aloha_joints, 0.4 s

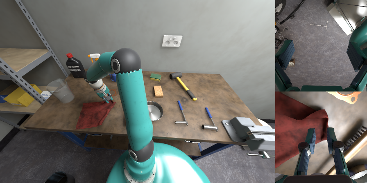R joints 37 7 111 -34 56 27, 301 -502 48, -15 -14 -98, -68 -70 20, 22. L joints -13 5 102 -20 79 -27, 400 220 197, 0 0 -100, -71 -71 0, 96. Torso joints 518. Camera 67 -80 595, 5 -68 -73, -100 -7 0
[-0.228, 0.086, 1.775, -0.347, 1.372, -0.470, 1.00, 0.648, 0.121, 1.942, -0.587, 0.978, 0.463, 0.23, 0.518]

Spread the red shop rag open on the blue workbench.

[-0.229, 0.086, 1.775, -0.347, 1.372, -0.470, 1.00, 0.599, 0.093, 1.849, -0.410, 1.040, 0.029, 0.23, 0.518]
